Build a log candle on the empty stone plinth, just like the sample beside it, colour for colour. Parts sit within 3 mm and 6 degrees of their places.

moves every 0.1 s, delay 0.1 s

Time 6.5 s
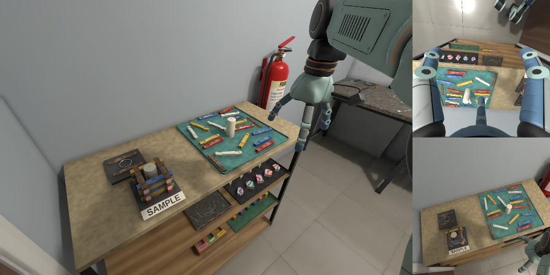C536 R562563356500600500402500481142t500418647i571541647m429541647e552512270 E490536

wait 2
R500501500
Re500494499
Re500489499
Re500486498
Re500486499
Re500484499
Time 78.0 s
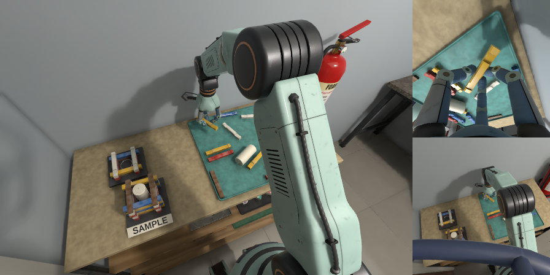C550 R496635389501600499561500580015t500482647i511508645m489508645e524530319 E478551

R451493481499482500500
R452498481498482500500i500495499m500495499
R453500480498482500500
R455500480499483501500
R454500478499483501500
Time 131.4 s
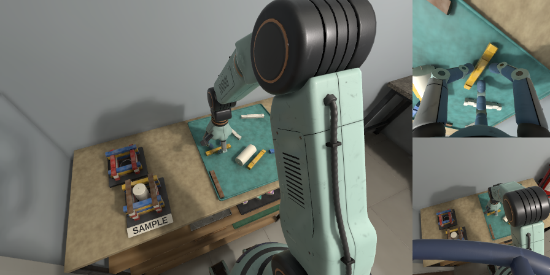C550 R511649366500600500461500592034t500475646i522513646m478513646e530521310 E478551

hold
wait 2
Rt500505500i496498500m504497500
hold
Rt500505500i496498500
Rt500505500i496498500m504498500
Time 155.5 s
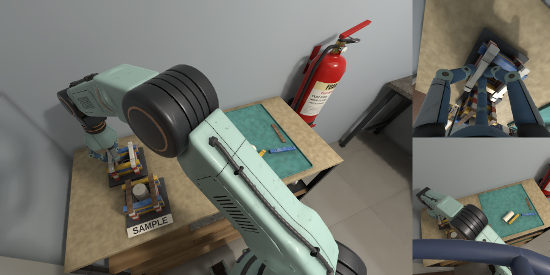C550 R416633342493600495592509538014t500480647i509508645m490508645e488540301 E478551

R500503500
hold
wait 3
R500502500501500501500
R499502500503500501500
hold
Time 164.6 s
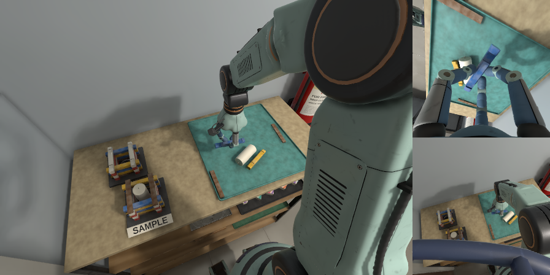C550 R515625355503600498475503597016t500481648i512509645m488508646e536509291 E478551

R447501492499498501500
R447500492499498501500
R447499491
R447500490499498501500
R447500490
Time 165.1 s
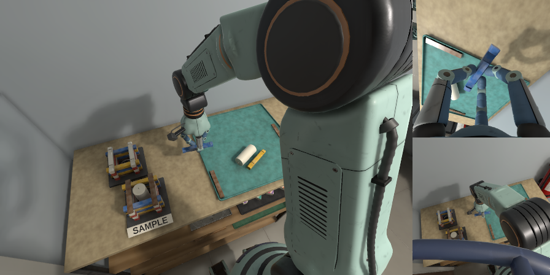C550 R483625349503600496471504596016t500481648i512508645m488508646e525512294 E478551

R447500490499498501500
R447500490
R450500492499499500500
R448501492499498500500
R447501491499498501500
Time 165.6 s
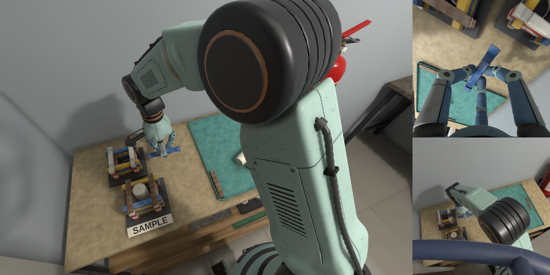C550 R454625344504600495468506595016t500481648i512508645m488508646e511519296 E478551

R447502491499498501500
R446502490499498501500
R450504491
R458506492500499501500
R469508495
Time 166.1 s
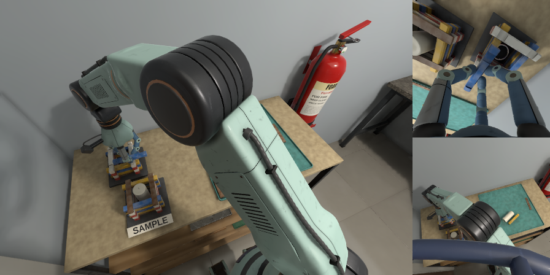C550 R428627339504600494465507594016t500481648i512508645m488508646e495531298 E478551

R484510498500499500500
R494509500
R498505500
R500501500500500501500
hold
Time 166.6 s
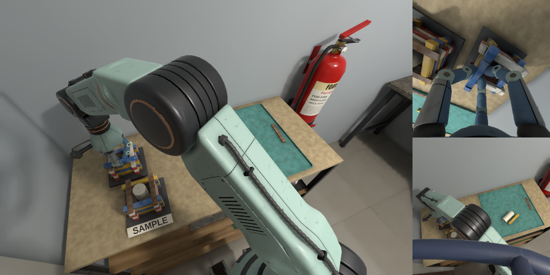C550 R425630338504600494465507593016t500481648i512508645m488508646e491535299 E478551

R500500500
hold
R500501499
R500503499500499500500
R500505499
R500505500
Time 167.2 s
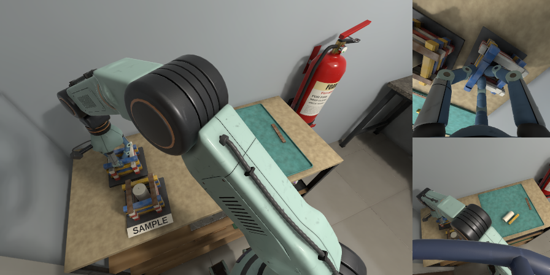C550 R425631338503600494464507593016t500481648i512508645m488508646e491535299 E478551

R500504500
R500503500
Rt500508497i496496498m504497498
hold
hold
R500501500t500504498i499498499m501498499
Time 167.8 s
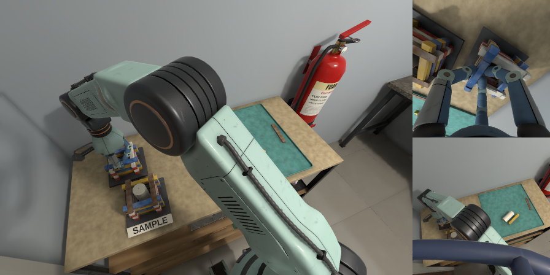C550 R425632338503600494464507593017t500480648i511509645m489509645e491536299 E478551

Rt500499500i501500500m499499500
Rt500497500i503501500m497501500
Rt500496500i504502500m495502500
R500498501t500495500i507502501m493503501
R500494501t500497499i506502501m494502501
R500487500t500500499i505501501
R504481498m497500500
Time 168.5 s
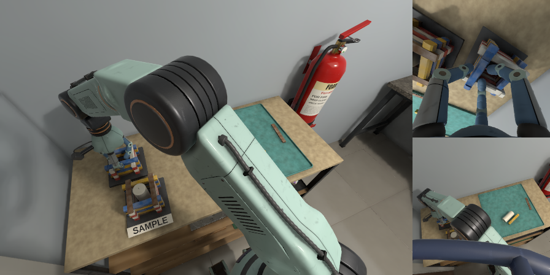C550 R425630338503600494464507593030t500475647i518512646m482512646e491535299 E478551

R515477497
R527475497500501501500m499500500
R539479496
R548486495
R553492494500501500500
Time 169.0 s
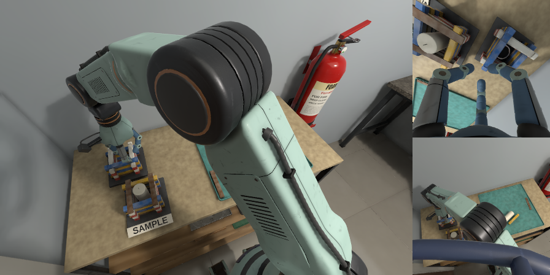C550 R442619336502600494465506593031t500476647i520512646m480512646e505521294 E478551

R556496494500501501500
R555497494
R553497494500501500500
R553498495
R554499496500501500500
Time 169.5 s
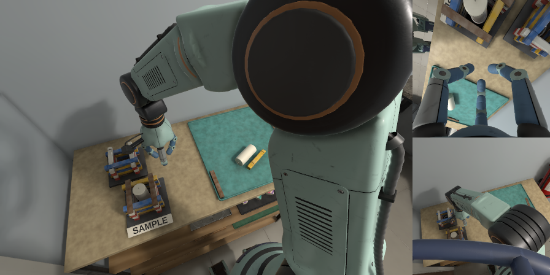C550 R474617333499600495466505594031t500476647i520512646m480512646e525509285 E478551

R554500496
R555501495500501500500
R554502494500501500500
R553503494500501500500
R553507494500501500500
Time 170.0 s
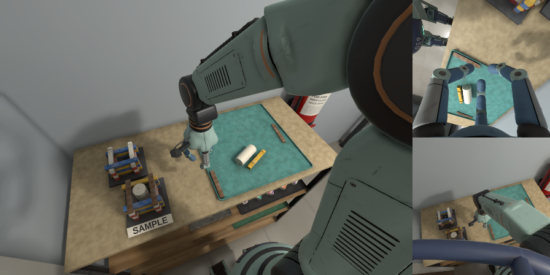C550 R501618331497600495468504595031t500476647i520512646m480512646e539503274 E478551

R553512494
R547521495500501500500
R539530496
R528537497
R518539498500500500500
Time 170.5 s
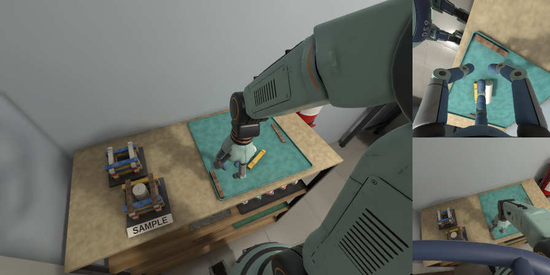C550 R524631328496600495469504595031t500476647i520512646m480512646e541503276 E478551

R508530499
R503519499
R501509499
R500503500
hold
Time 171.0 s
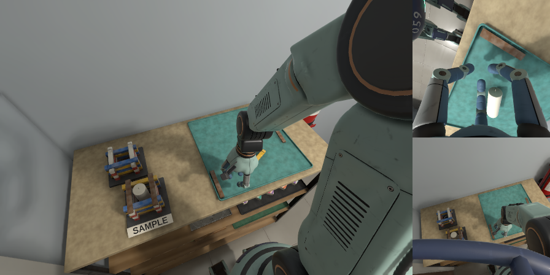C550 R526641327495600495469504595031t500476647i520512646m480512646e540506284 E478551

hold
R500500501498501502500t500494500i506503500m494503500
R501500501496501503500t500482500i516509500m484509500
R501502501497500503500t500471500i526515500m475515500
R500505500t500465500i532518500m469518500
R500508500t500470500i529516500m472516500
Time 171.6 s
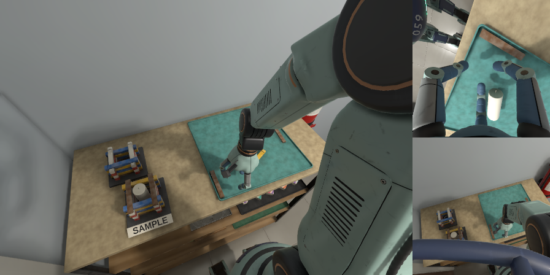C550 R526641328492599491470506595073t500454647i538522647m462522647e540507286 E478551

R500510500t500481499
R500511500
R501510500
R501507500
R502504502
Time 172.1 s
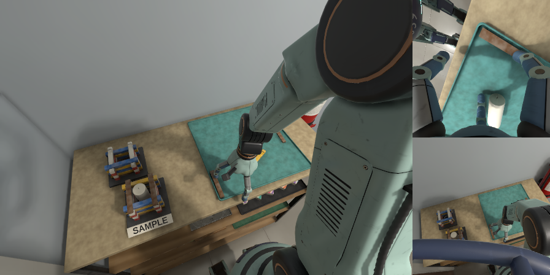C550 R527646327492599491470506595125t500429646i561535647m439535647e539509291 E478551

R503502504
R505501505
R507501507
R509501510
R511500512
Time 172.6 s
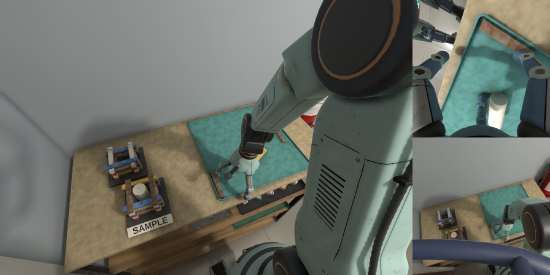C550 R529647330492599491470506595125t500429646i562535647m439535647e540510294 E478551

R512500513
R512500514
R511500514
R512500514
R512499513
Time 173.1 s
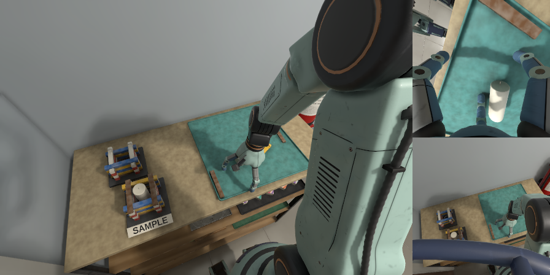C550 R535647338492599491469506595125t500429646i562535647m439535647e542512298 E478551

R511499511
R509500509
R507500507
R505499505
R502496502
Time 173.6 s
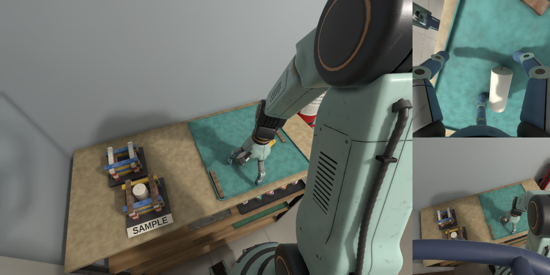C550 R541647343492599491470506595125t500429646i562535647m439535647e544513300 E478551

R500492500
R499486499
R500482500
R500488500
hold
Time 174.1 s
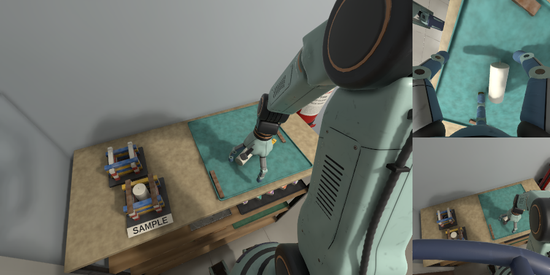C550 R541640343492599491470506595125t500429646i562535647m439535647e544510295 E478551

hold
R501493502501498499500t500509500i495498500m505497500
R504486504501495499500t500515500i490495500m510494500
R511486512502492499500t500513500i490495500m510494500
R519491521503489499500i490494500m510494500
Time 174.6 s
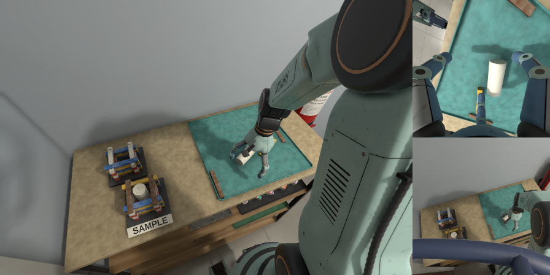C550 R542637345493599492465505593108t500440646i555532647m446531647e545509293 E478551

R526494529503486499500i490494500m510494500
R531497533503484498500t500502500i490494500m510494500
R531502536504484497500t500505500i490494500m510494500
R529507535504484497500t500508500i490494500m510494500
R524513529503486498500t500509500i490494500m510494500
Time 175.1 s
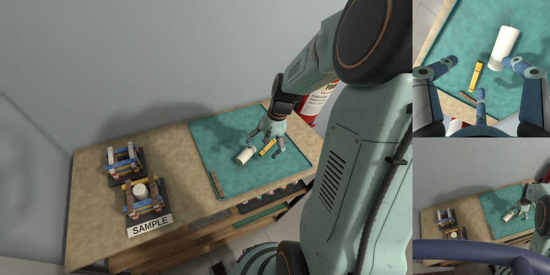C550 R557635362497600497440501580082t500447646i541523647m460523647e549514303 E478551

R518518520503489498500t500511500i489494500m511494500
R510518511503492498500t500512500i489494500m511494500
R504514503t500512500i489494500m511494500
R501508500t500512500i495497500m505497500
R500503500t500512500i495497500m504498500
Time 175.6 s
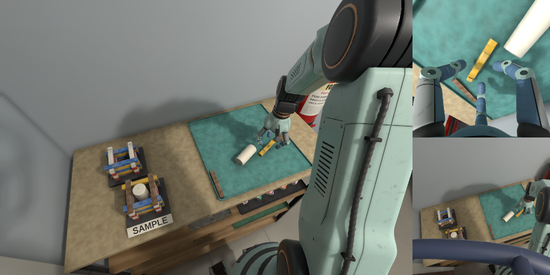C550 R564643369500600500429500570047t500464647i525515647m475514647e552519310 E478551

Rt500504499i494496498m506496498
R499500500500499500500t500513495i479488491m520488491
Rt500504499i494497498m505497498
R500500500t500513496i487493494m512493494
Rt500497503i511506505m489506505
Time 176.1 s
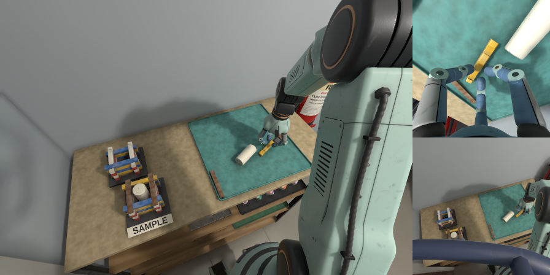C550 R564643370500600500428500570017t500478644i512507643m488507642e552519310 E478551

R499501499i510506504m490506504
R497502498
R497504498
R498506499
R499508499
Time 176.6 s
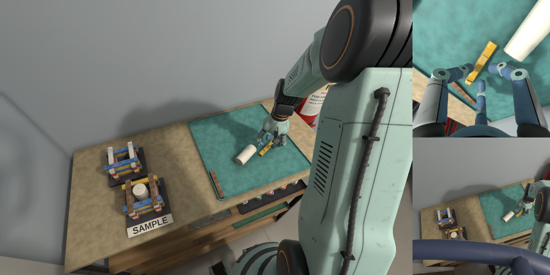C550 R563645369500600500428500570033t500476647i521512646m479512646e551519311 E478551

R500510500
R500509500
R500506500
R500503500
hold
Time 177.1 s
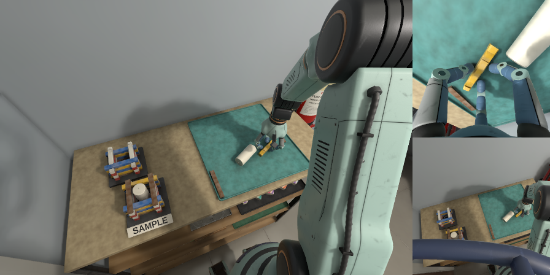C550 R563649369500600500428500570034t500475647i521513646m478512646e552521313 E478551

hold
Rt500505500i496497500m504498500
hold
Rt500505500
Rt500505500i496498500m504498500
Rt500501500i496498500m504498500
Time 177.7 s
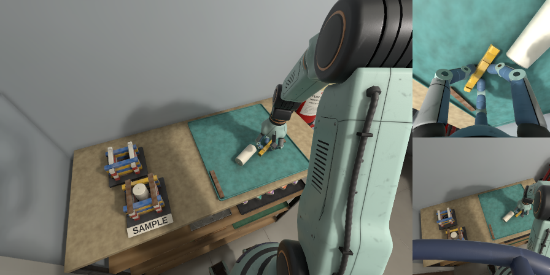C550 R563649369500600500428500570026t500480647i518510647m482511646e552521313 E478551

Ri500500499
Ri501500500m504497500
R500497500m504497500
R500492500t500503499i498498500m502498499
R499482500500501499500t500507497i493496497m505496497
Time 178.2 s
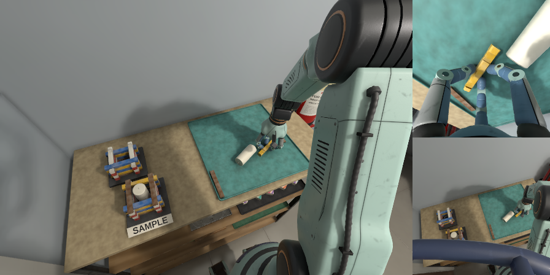C550 R563648369500600500428500570023t500480647i517511647m486509647e551520312 E478551

R496471499t500508497i493495497
R487463498500502500500t500508497m505496497
R477460499499504500500i497496498m505495497
R466467499499504500500i498496499m504494497
R457476497499504500500
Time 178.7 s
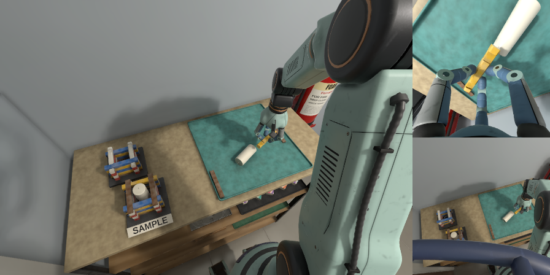C550 R555631368501600500432501573018t500481647i513509645m488509646e546513301 E478551

R450485495499504500500
R448492495499504500500
R446497495499505500500
R446499495499505501500i499495498m502494498
R447501495499504501500
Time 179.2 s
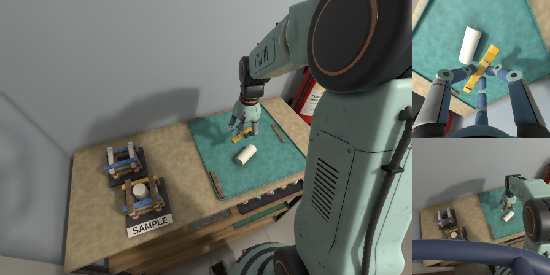C550 R528625365502600499438502579017t500481647i513509646m488509646e538511297 E478551

R446502494499504501500
R446501495499504500500
R446500495499504500500
R447500496499504501500i500496500m502494498
R446501496499505501500
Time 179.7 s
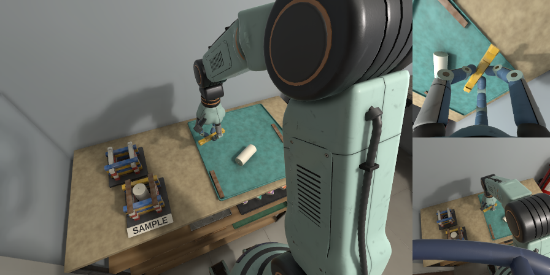C550 R498625362503600497444504583017t500481647i513509645m488508646e527515299 E478551

R445501496500505501500
R446501496500504500500
R446501496499504500500
R447500495499504500500
R448500495499504501500
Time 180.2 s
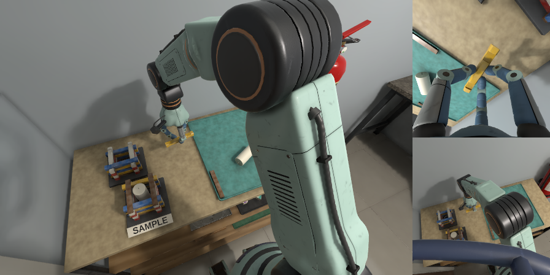C550 R469625360503600496452506587018t500481647i514509646m488508646e513522303 E478551

R448500496499504501500
R447501496499505500500
R446502495500504500500
R445502494500504500500
R448502493500504500500
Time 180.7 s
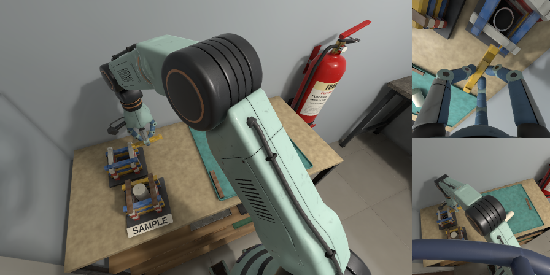C550 R439625357504600494459507591018t500481647i514509646m488508646e497536306 E478551

R453505494500504501500
R462507496499503501500
R475509499
R488510501500501500500
R496507501
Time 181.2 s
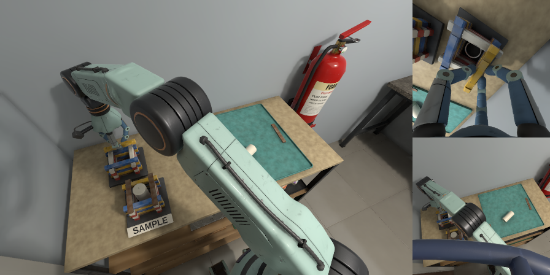C550 R419629354504600493464508593018t500481647i514509646m488508646e485550308 E478551

hold
R500500500500500501500
hold
hold
R500499501500500503500
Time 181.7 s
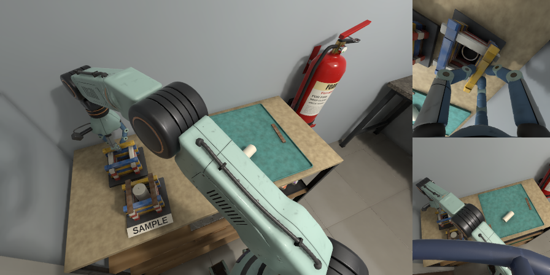C550 R418630354503600493465508593018t500481647i514509646m488508646e485551308 E478551

R501499501501500505500
R502501500501500504500
R501502500500500502500
R500504500
R500504501
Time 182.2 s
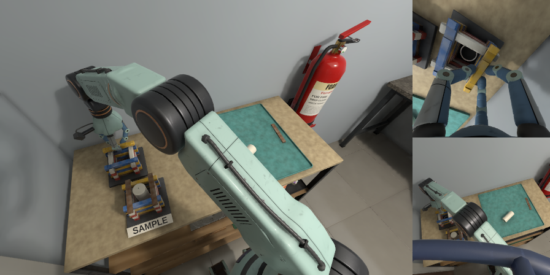C550 R419631355498600493464505593018t500481647i514509646m488508646e487547308 E478551

R500505501
R500504500
R500502500
hold
hold
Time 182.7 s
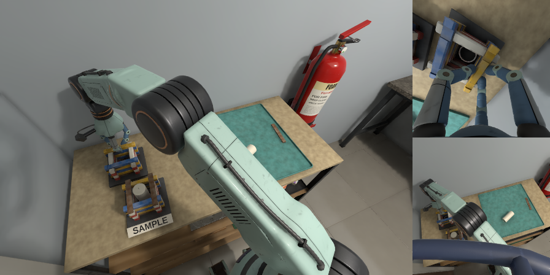C550 R419632355498600493464505593018t500481647i514509646m488508646e487548308 E478551

R500501500t500504498i500498499m501497499
Rt500501500i499500500m500499500
Rt500498500i502501500m498501500
R500500501t500496500i504502500m496502500
R500498501t500496500i505502500m495502500
R500495501
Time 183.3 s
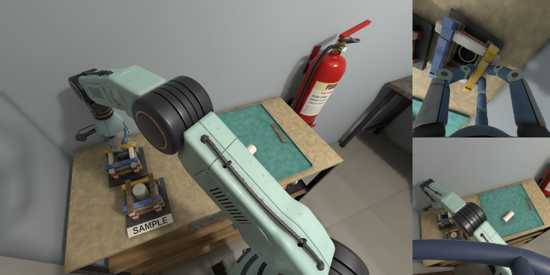C550 R419632355498600493464505593026t500476647i517511646m484510646e487548308 E478551

R500495500t500499500i503501501m496502501
R500494499m497501501
R500487499t500501499
R501479500i501500500m498500500
R509476499
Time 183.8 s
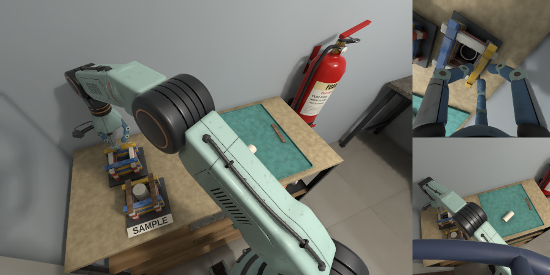C550 R419626355498600494464505593030t500477647i519511647m481512646e488546307 E478551

R515478497m499500500
R512486497
hold
hold
hold
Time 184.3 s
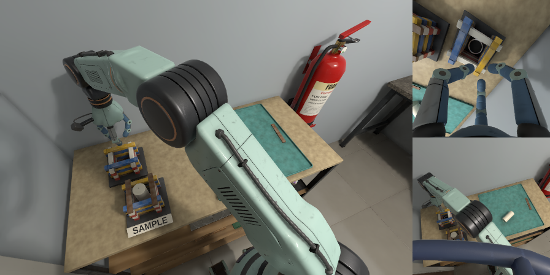C550 R423620354498600494464505593030t500477646i520511647m480512646e492540305 E478551

Ri501500500
Rt500491503i508504503m492504503
Rt500474505i524514505m476514505
Rt500454503i540523503m460523503
Rt500455498i542525497m458525497
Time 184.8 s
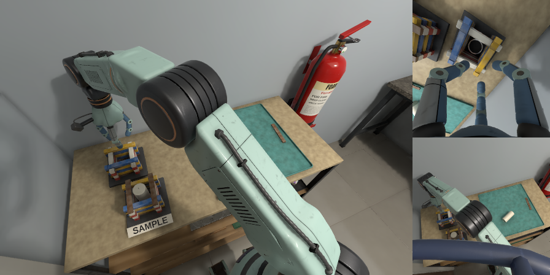C550 R423620354498600493464505593080t500451652i541523652m459524652e491540306 E478551

Rt500467495i530518495m470517495
Ri515509495
Rm494503498
hold
hold
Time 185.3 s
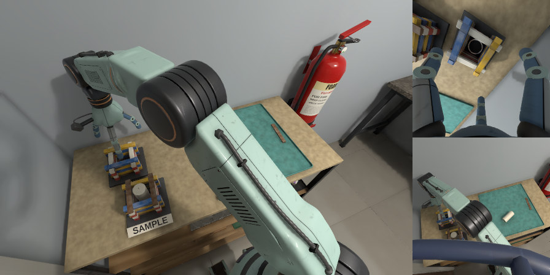C550 R423620354498600493464505593142t500418647i570541647m429541647e491540306 E478551

R508499498500502500500t500505500i495497500m505498500
R518499497500505500500t500511500i491495500m509495500
R531498495501510499500t500510503i488493504m512493504
R542498492501514498500t500502499i498499499m501499499
R549497491501516498500t500500499i499499499m501499499
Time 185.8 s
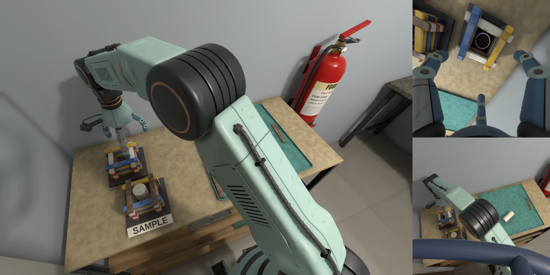C550 R436619352498600495478505597126t500428648i561535649m439535649e500529302 E478551

R552497491501517497500t500499498m498501498
R554497490500518497500t500502500m500500499
R554497489500518497500t500515502i480489502m519489502
R553498490501517497500t500502500i499499500m501500500
R553499490501517497500t500498499i504502499m497502499
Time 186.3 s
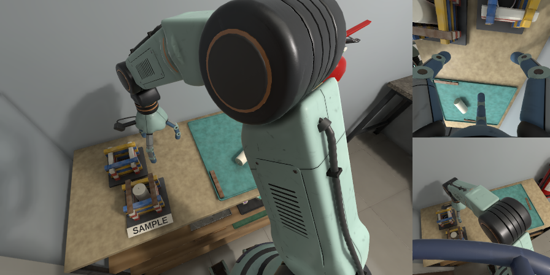C550 R468618346501600497514503599111t500434648i553531648m445532649e518515293 E478551

R552500490501518498500
R552502489502518498500
R552504490502518497500
R553506491501518497500
R553511492501517498500
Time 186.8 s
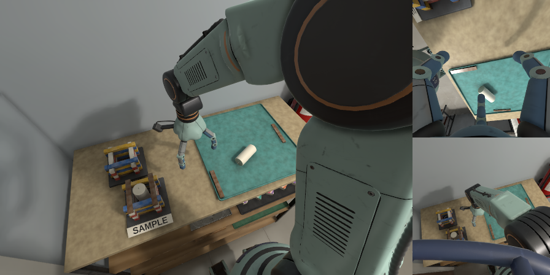C550 R494620342503600499544499590126t500429647i561535647m439535647e532507284 E478551

R552517491502517498500
R548524492502518497500
R541530493502518498500
R529535495502516498500
R518536497502514498500
